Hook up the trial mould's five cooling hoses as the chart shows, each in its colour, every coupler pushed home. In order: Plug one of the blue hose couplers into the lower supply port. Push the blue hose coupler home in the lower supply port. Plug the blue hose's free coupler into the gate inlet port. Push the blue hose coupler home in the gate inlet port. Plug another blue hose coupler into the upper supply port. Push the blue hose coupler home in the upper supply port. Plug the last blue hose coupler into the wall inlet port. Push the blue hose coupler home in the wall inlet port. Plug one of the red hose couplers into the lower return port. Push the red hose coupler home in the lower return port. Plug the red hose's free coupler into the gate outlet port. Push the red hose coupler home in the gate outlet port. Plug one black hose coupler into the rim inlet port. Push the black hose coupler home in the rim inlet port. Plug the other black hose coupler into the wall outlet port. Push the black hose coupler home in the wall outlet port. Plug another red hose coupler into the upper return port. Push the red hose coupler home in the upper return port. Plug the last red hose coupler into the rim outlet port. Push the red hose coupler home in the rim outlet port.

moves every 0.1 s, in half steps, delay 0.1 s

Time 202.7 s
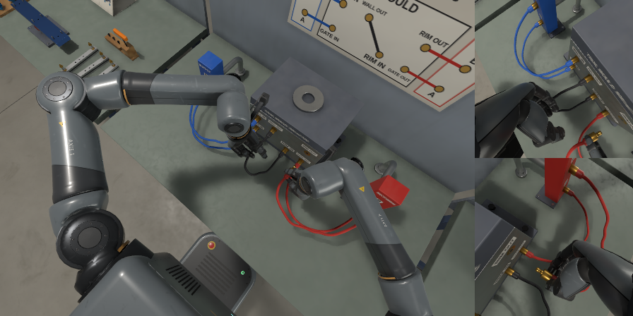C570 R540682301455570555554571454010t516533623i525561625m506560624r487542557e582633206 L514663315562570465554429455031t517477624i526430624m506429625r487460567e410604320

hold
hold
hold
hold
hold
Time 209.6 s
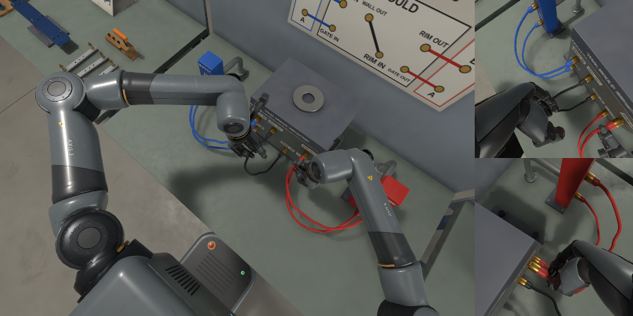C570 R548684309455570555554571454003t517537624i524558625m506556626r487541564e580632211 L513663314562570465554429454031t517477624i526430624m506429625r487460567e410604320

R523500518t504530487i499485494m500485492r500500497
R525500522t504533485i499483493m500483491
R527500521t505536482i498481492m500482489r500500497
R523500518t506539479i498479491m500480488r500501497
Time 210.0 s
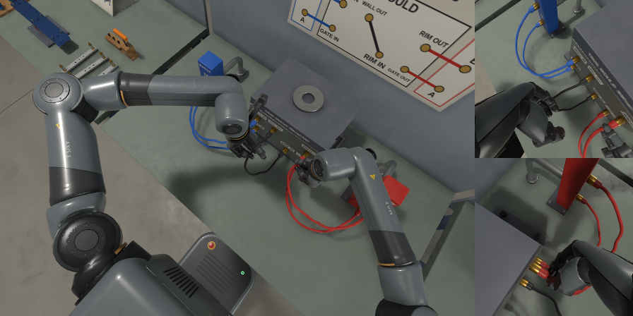C570 R549683310455570555554570454003t517537624i524558625m506556626r487541560e580632212 L513662314562570465554429454031t517477624i526430624m506429625r487460567e410604320

hold
R521498519
Rt506539479m500480488r500501499
hold
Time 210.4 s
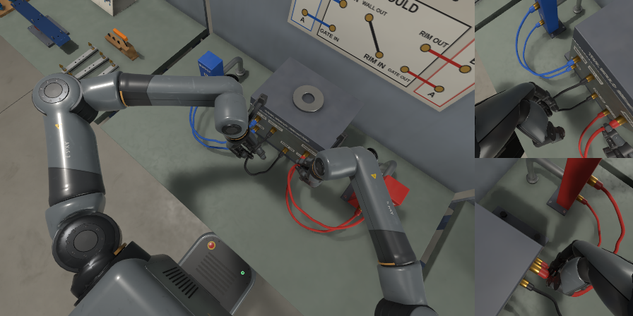C570 R549683310454571554554570454002t517538624i524558625m506555625r487542557e580632212 L513662314563570465553429454031t517477624i526430624m506429625r487460567e410604320

Rr500501499
R518500516
R507500506
R499500498
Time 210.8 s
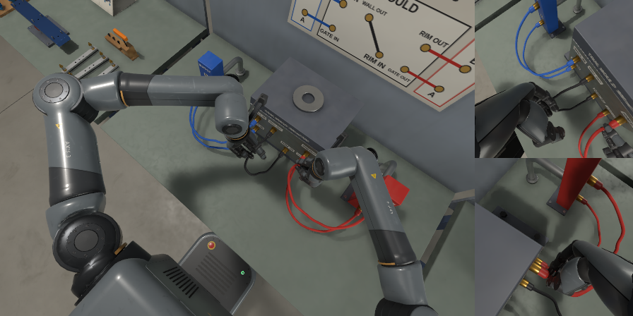C570 R549683310454570554554570454002t517538624i524558625m506555625r486543556e580632212 L513662314563570465553429454031t517477624i526430624m506429625r487460567e410604320

R496500495i498478490
R496500495
hold
hold
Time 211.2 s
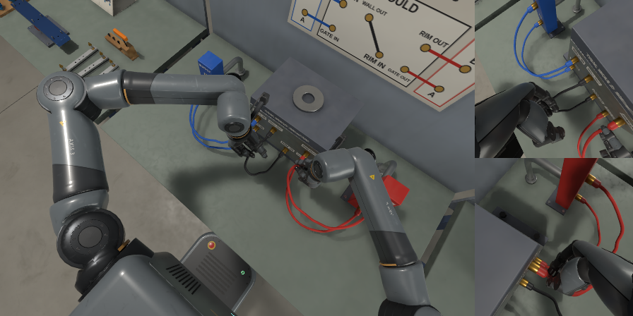C570 R549683309455570556554571454002t517538624i524558625m506555626r486543556e581632211 L514663315562570465554429455031t517477624i526430624m506429625r487460567e410604320

hold
hold
R499500498t505537480i498480491m500481489 L490496502t500503500i500496500m500497500
R500500500t503521490i499492496m500493494r500499503 L477494508t500508500i501492500m500492500
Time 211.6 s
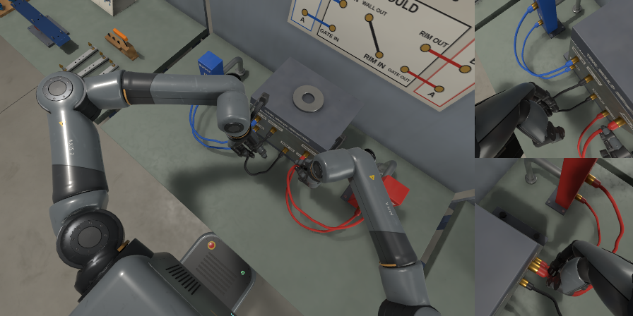C570 R549683309455570556554571454002t517538624i524558625m506555626r486543556e581632211 L513663315562570465554429455031t517477624i526430624m506429625r487460567e410604320

R500498500t501494499i501511500m500512499r500500506 L457488516
Rt500478500i502518500m500518499r500498509 L439484524
R504492494t500474500i502517500m500523500r500498507 L418480533
R508482483t500479500i501513499m500516500r500499505 L404476540501500497500
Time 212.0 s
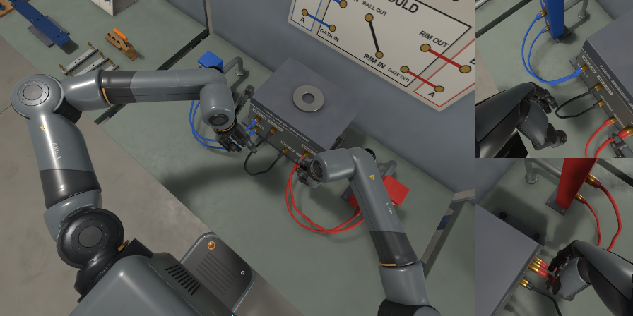C570 R549683309455570555554571454025t517527624i526570625m506568624r487541563e581632211 L502660319562570465554429454046t517484624i526422624m506422625r487460567e401602316

R506464469t500492500m500507500r500500502 L396474541505500496500
R501446458t500499500i500502500r500500501 L394472542507500495500
R491428445m500499500 L394472542505500496500
R481420432501500497500t500501500 L398474542504500494500
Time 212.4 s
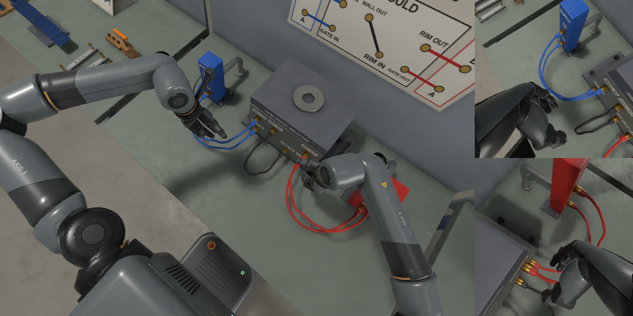C570 R549674302456570556554571454048t517514624i526579624m506579624r487541566e583629205 L480654329565569468551429452047t517485624i526422624m506421625r487460567e382594301

R485426415505500496500 L413478536
R494438400505500496500 L429482528503500497500
R501448393505498496500 L452488521
R505454395505498496500 L472492512e491500484
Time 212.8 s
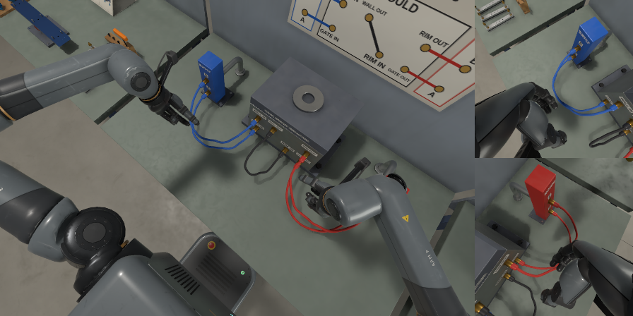C570 R547657280458569559557570457047t517515624i526578625m506579624r487540567e588619185 L461650337567568470549429450047t517485624i526422624m506421625r487460567e372586283

R504462409504500498500 L489496505
R501470428502500499500
R500480450
R501488471
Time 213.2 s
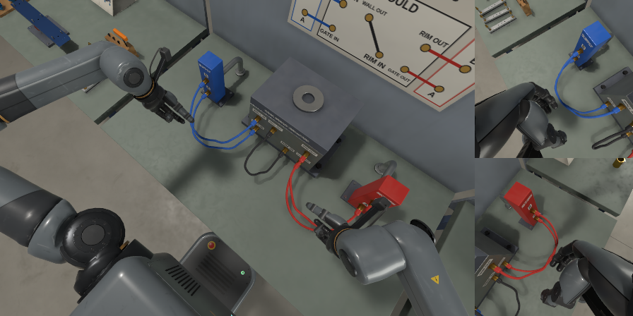C570 R548651265460569561558570459047t517515624i526578625m506579624r487540567e587613169 L459649337567568469549429450047t517485624i526422624m506421625r487460567e371587283

R502494488
hold
hold
R500500500
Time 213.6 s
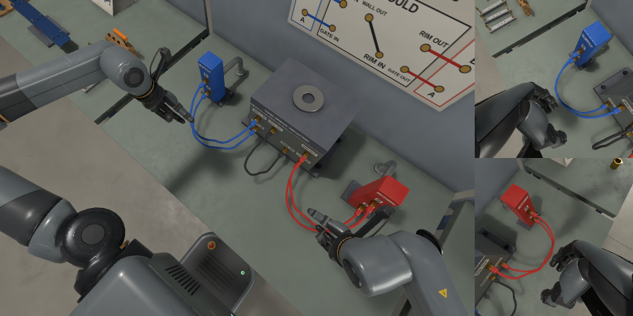C570 R548649262459569560557571459047t517515624i526578625m506579624r487540567e586610165 L459649337567568470549429450047t517485624i526422624m506421625r487460567e371587283

hold
hold
hold
hold
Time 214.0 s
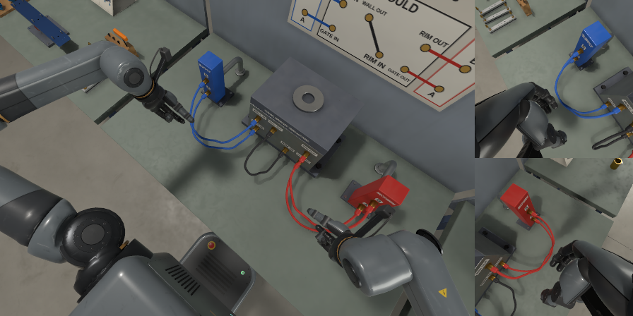C570 R548649262459569560558571459047t517515624i526578625m506579624r487540567e586610165 L459649337567568470549429450047t517485624i526422624m506421625r487460567e371587283

hold
hold
hold
hold
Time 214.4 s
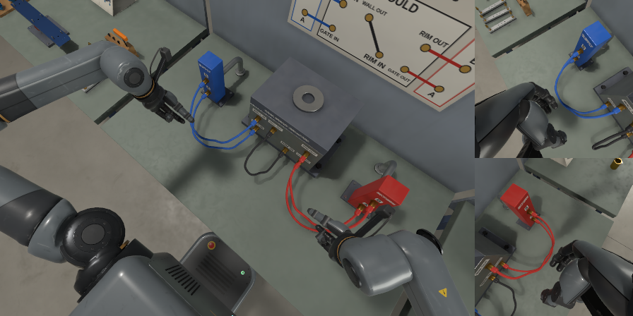C570 R548649262459569560557571459047t517515624i526578625m506579624r487540567e586610165 L459649337567568470549429450047t517485624i526422624m506421625r487460567e371587283

done
